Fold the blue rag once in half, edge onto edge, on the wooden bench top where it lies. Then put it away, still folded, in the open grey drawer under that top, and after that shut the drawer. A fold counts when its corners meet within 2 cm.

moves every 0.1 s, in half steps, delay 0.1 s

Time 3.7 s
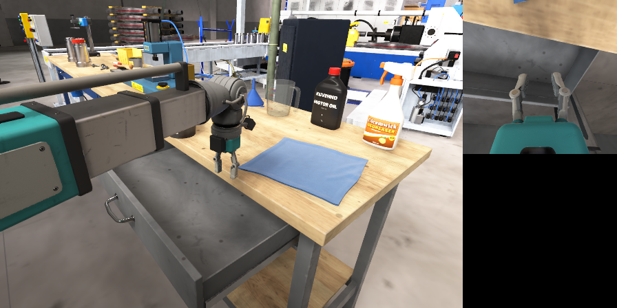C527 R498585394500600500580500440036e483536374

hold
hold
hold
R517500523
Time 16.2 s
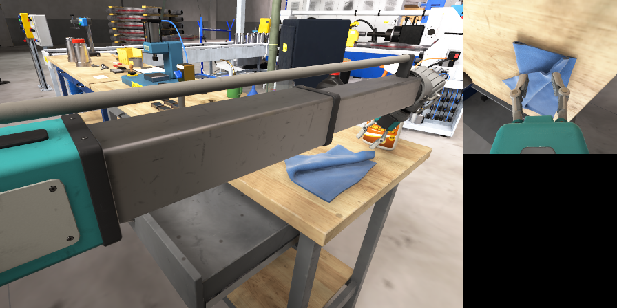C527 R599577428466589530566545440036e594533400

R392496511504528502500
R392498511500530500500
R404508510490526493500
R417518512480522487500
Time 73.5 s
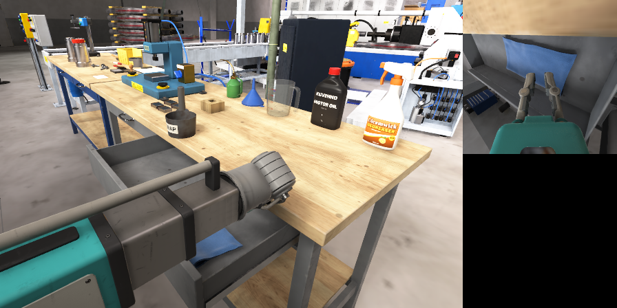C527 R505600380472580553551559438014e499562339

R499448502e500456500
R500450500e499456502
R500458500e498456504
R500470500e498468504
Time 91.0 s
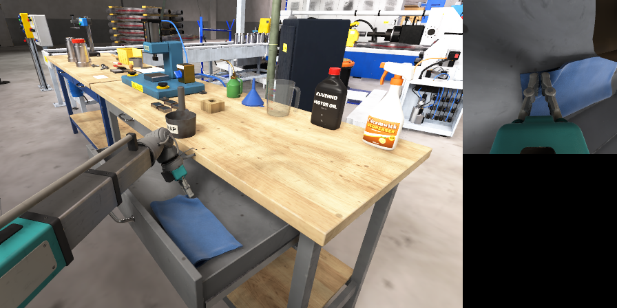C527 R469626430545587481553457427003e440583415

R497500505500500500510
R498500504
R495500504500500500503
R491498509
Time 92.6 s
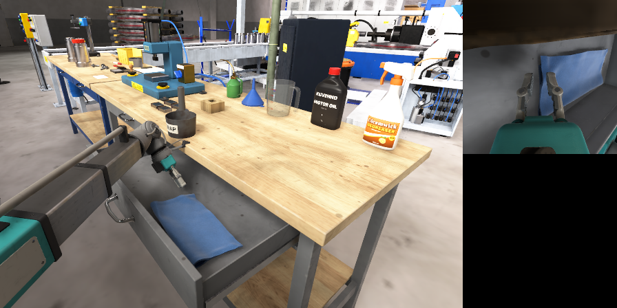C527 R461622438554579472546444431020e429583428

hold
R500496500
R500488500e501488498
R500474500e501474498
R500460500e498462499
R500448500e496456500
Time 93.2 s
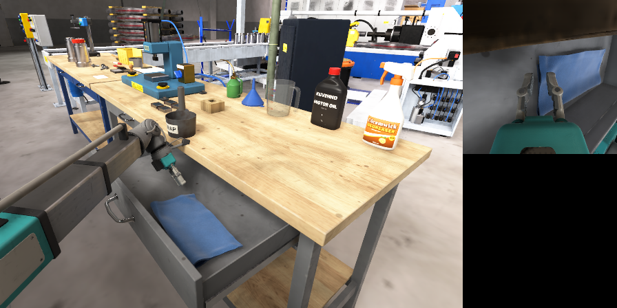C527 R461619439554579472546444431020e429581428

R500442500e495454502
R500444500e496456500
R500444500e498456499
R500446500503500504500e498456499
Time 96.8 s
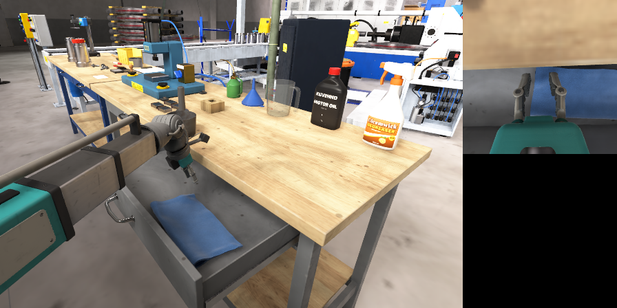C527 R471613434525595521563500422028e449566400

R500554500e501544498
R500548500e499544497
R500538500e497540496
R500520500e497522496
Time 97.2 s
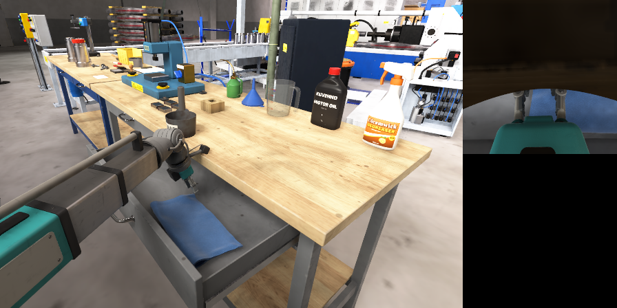C527 R471623434526594521563500422028e449576400

hold
hold
hold
R500502500
hold
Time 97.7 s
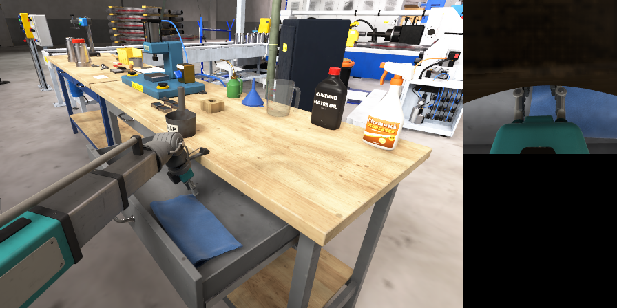C527 R471625434526594521563500422028e449579400

R500504500
R500506500
R500508500
R500508500
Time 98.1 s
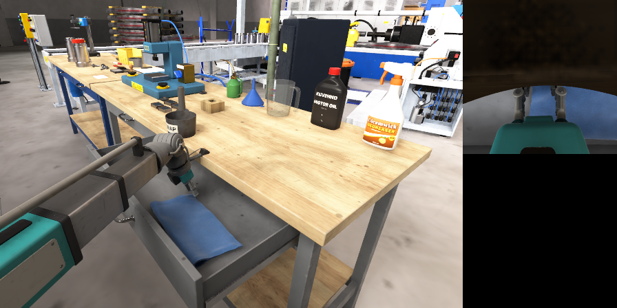C527 R471626434526594521563500422028e449580400

R500508500
R500508500
R500508500
R500510500
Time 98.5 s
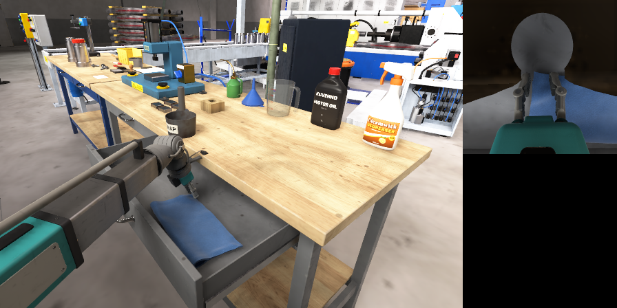C527 R471627434526594521563500422028e449582400

R500510500
R500508500
R500500500
hold
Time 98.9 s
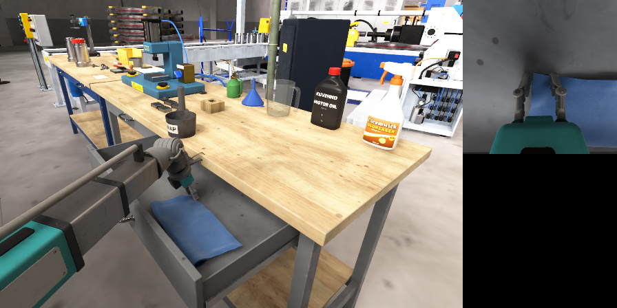C527 R471629434527594521563500422028e449583400

hold
hold
hold
R504500497502500501494
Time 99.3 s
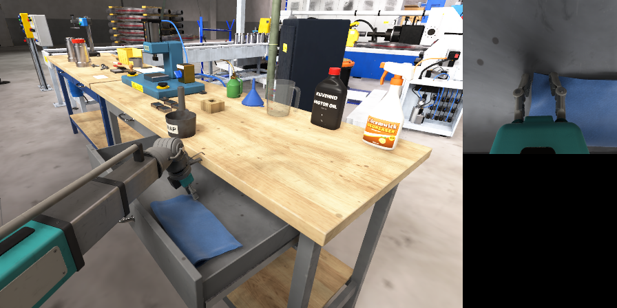C527 R471629434527594521563500422028e449583400

R506500494502500501490
R508500493500498500490
R508500493500498500490
R506500494502500501491
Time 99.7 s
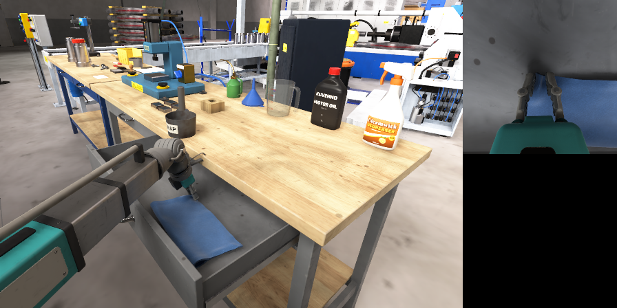C527 R472629432527594522564500423016e449583399

R505500496502502501493
R503500499500500500495
hold
hold
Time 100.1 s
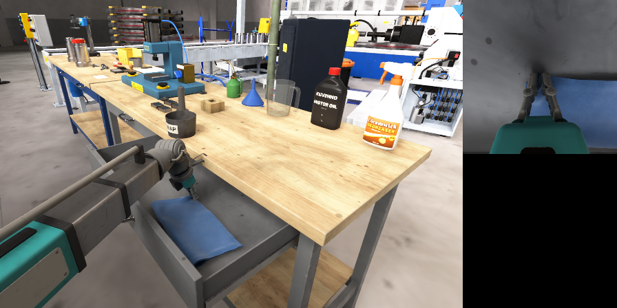C527 R472629431527594522564500423005e450583398

hold
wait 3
R500498500489504490500
R500496500478506482500
R498492499472506476490
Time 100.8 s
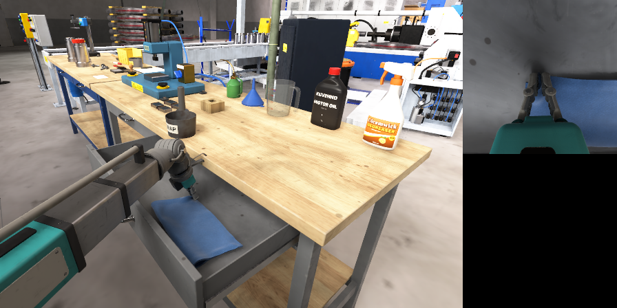C527 R472629431529594519563496422004e449583399

R499486497468504474500
R497476494456494468500
R494464490443482463500
R491460486442474469500
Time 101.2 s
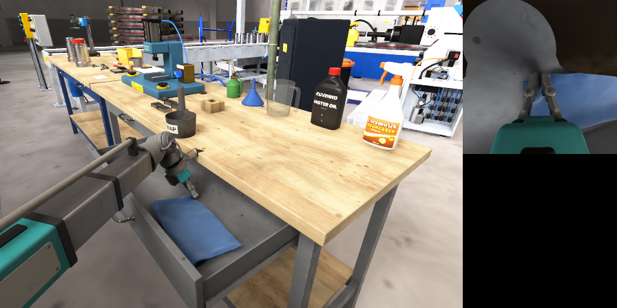C527 R472626431548588496559465427003e441583409

R491464482446474478500
R491464482448474484500
R491460482447474485500
R485448472438468485500
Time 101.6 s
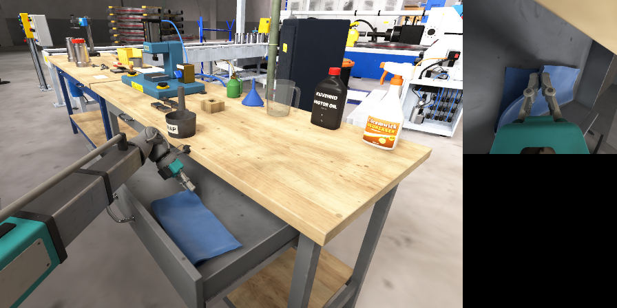C527 R470618427565571474560431460003e432583416

R475438457426464486500
R467436446426466486500
R461442441437472487500
R460454438451482490500
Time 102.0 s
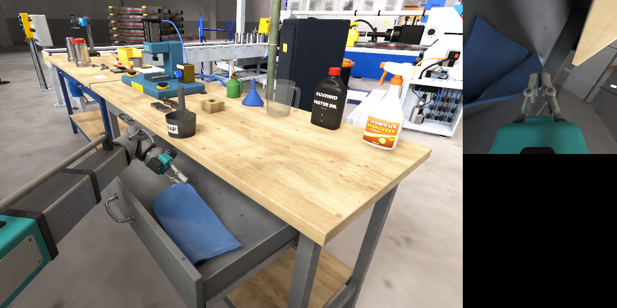C527 R465606419579548462556418514003e422583413

R462470444467490494500
R474502473487494507500
R490530506503498520500
R502548530509504530500
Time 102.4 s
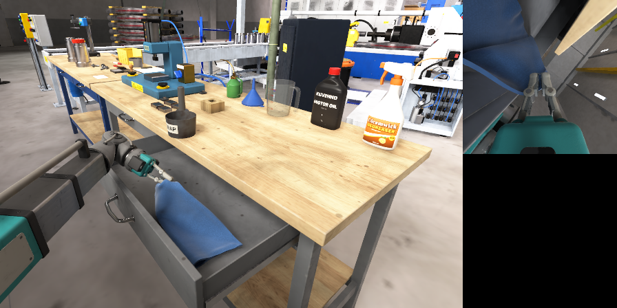C527 R458601409584537460552424539003e413583404

R507554538508506536500
R512556542506508540500
R515550540506508540500
R511532526505504525500
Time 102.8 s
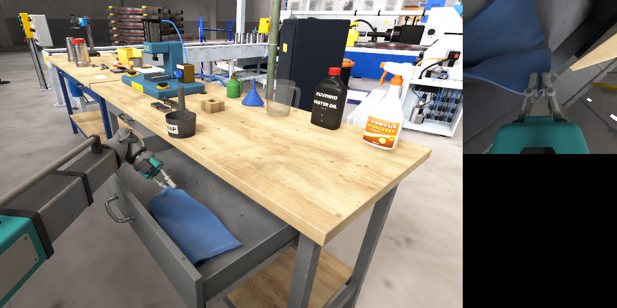C527 R459611416571558459570437532003e420583411

hold
hold
hold
R504478500496498482500
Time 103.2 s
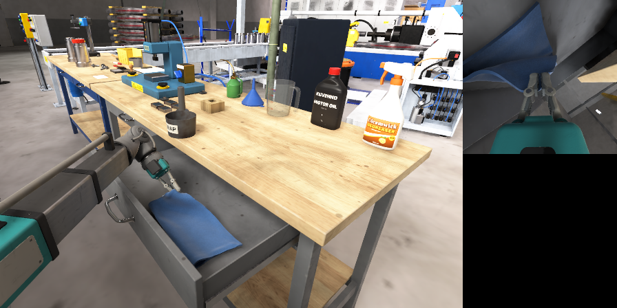C527 R460615419563566460577444530003e425583415

R510454498492494464500
R503442490493492458500
R496442482492492460500
R486450479492496469500
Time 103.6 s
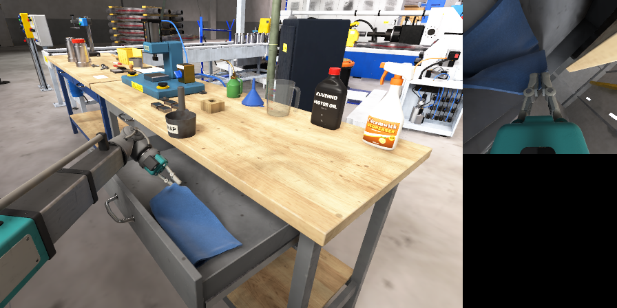C527 R461608419576551460564431534003e420583414

R484462478492498477500
R482476475494500486500
R483492477498500495500
R490516497504500509500
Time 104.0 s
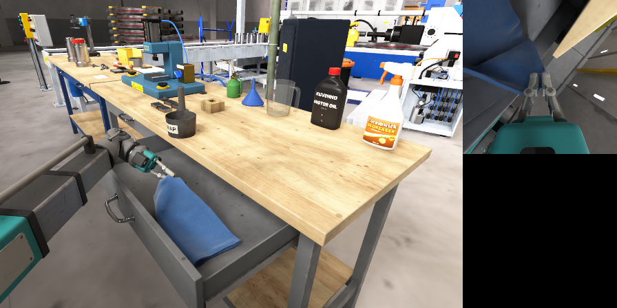C527 R458600414585534459550423540003e414583409

R498538517509500521500
R505550534508504531500
R508554540506508540500
R512554538505508541500
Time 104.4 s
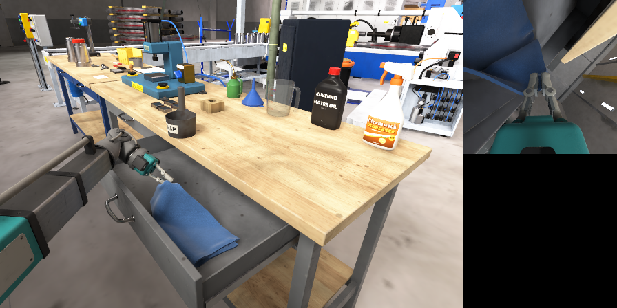C527 R457606416579547460561429536003e415583411

R514548530507508538500
R511530517505504525500
hold
R500500500
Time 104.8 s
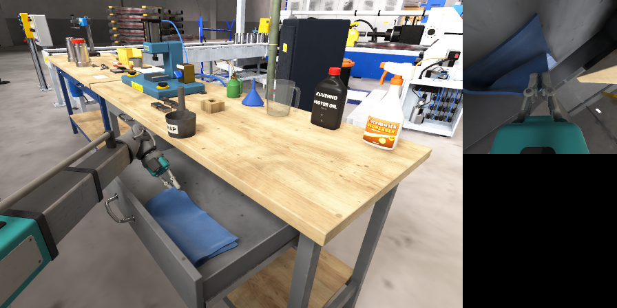C527 R460616423562567459578445530003e425583419

hold
hold
hold
R511518510521522502500
R521532520544546503500
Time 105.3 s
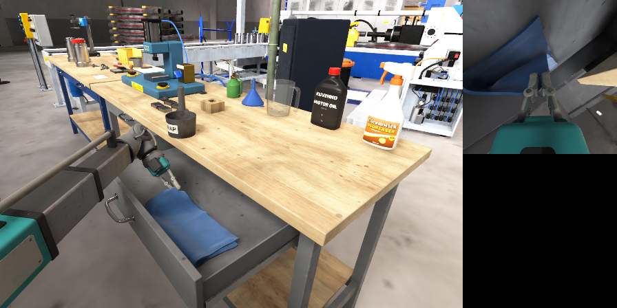C527 R460616423562567459579446530003e425583418

R526538523558562497500
R525534522565568492500
R524526519567566488500
R522518518563562488500
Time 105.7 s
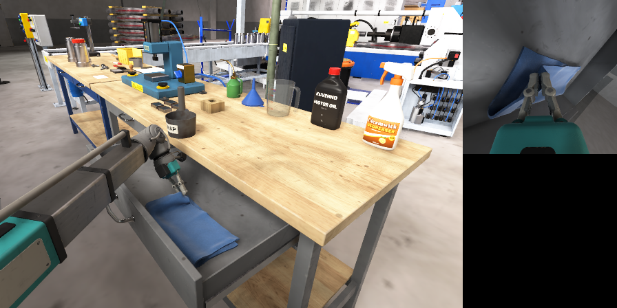C527 R465623427548581466578443474003e435583420

R516510513549550489500
R511506510533534493500
R507502504519518494500
hold
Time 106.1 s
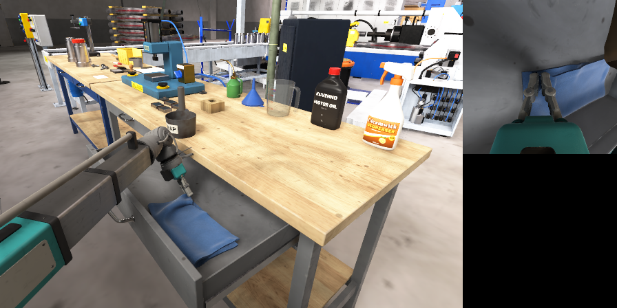C527 R468626430545587480555455430003e439583416

R500500500
hold
hold
R498500504
R495500509500500500514
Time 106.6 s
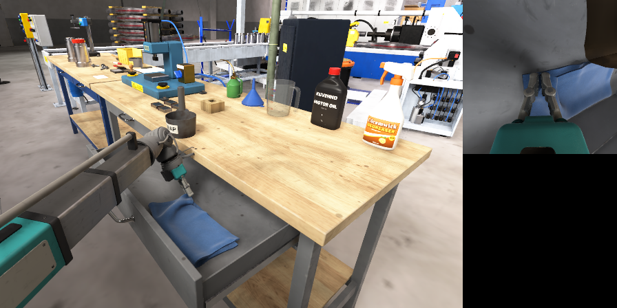C527 R469626431545587481553457427003e440583416

R494500508500502500511
R495500504500502500510
R498500504500500500500
R498500504500500500503
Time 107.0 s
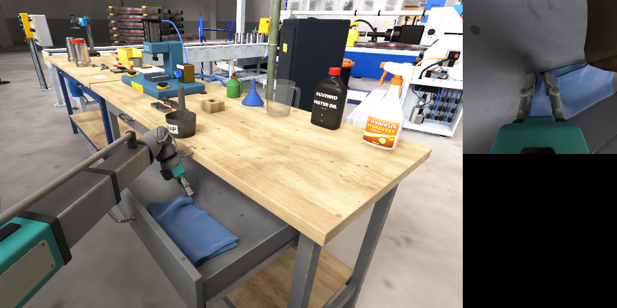C527 R468626432545587481553457427015e439583417

R493500510
R485498515499500497500
R481494519496500495500
R480490521493500492500
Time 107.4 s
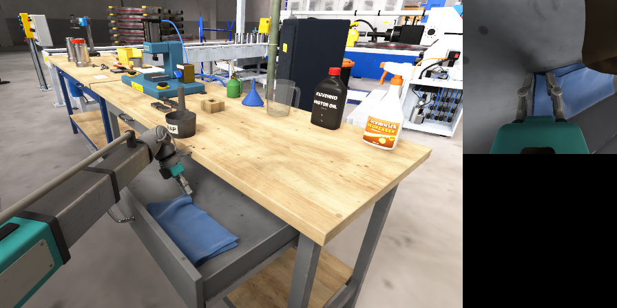C527 R466625434546587481552456427018e437583419

R479486523489500487500
R479482518488502485505
R484486509490502488500
R495494502
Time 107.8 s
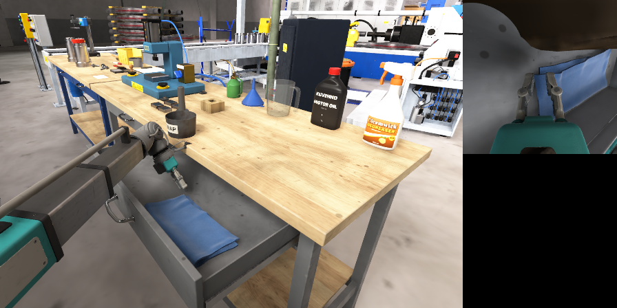C527 R462623439553581474548447430019e430583427

R500500500500500500497
hold
R500500500
hold
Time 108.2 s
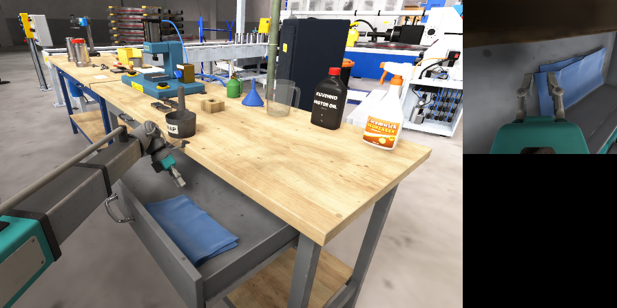C527 R461622439554580473547445431020e429583428

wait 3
R500492500e499492502
R500478500e500478500
R500462500e499464502
R500448500e496456503
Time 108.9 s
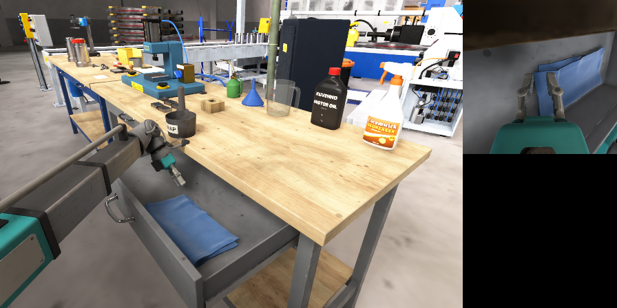C527 R461620439554580473547445431020e429581428

R500440500e494454503
R500444500e496456503
R500446500501500503500e499456502
R500446500e499456502
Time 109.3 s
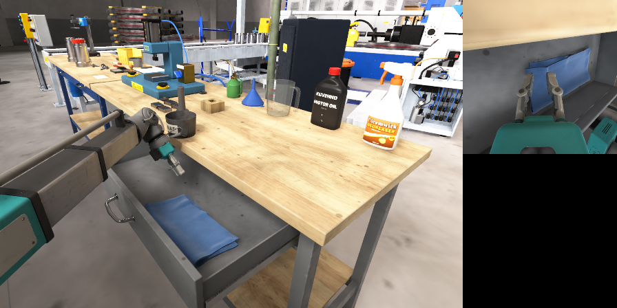C527 R461609439555579472546444431020e429571428

R500448500e500456500
R500456500e503456499
R501470498e504466497
hold
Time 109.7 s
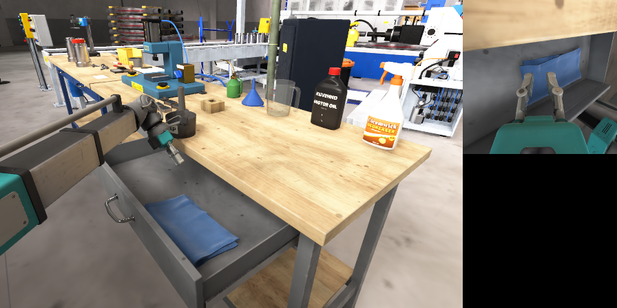C527 R461600439555579472546444431020e429561428

hold
hold
hold
R515506476505500507500
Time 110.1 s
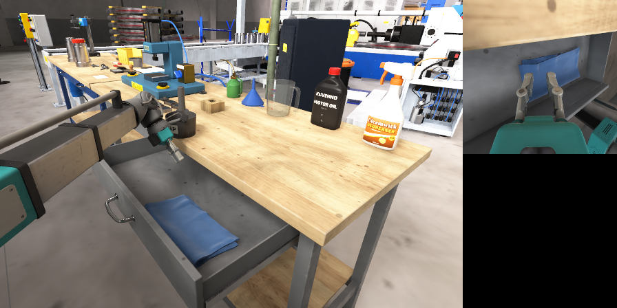C527 R461598439554579473546445431020e429559428

R532516452510500515500
R551522425514498521500
R556526414516498526500
R558524406517498527500
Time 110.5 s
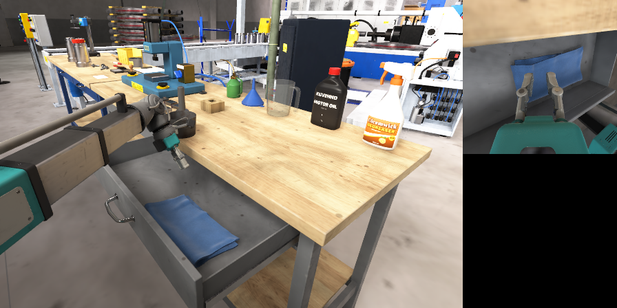C527 R467601430547586478552454428020e438559416

R557520410519498528500
R557518410519500528500
R557514410517500527500
R556512412517498527500
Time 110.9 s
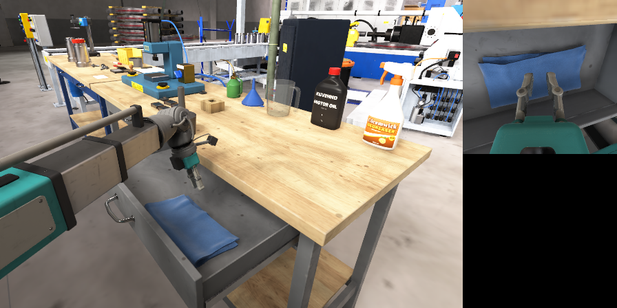C527 R480606409527596491560476424020e456559391

R556508412517498527500
R554506411517500527500
R554502411517500527500
R554498411517498527500
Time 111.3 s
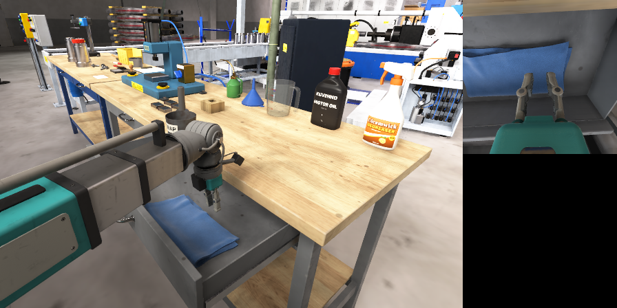C527 R492608390507600504563499422020e474559368

R552494414516498526500
R542492429514500521500
R532494449510500515500
R516496474
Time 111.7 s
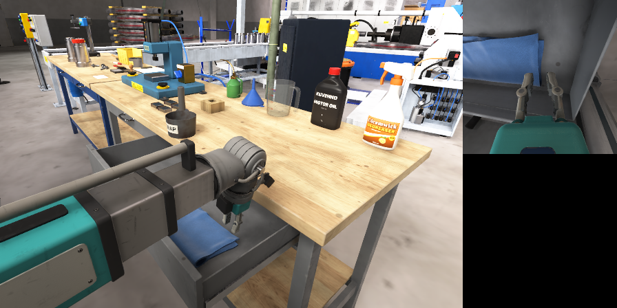C527 R502607372488598517562521424020e490559347

R506500492
R500500500
R500500500499500502500
hold
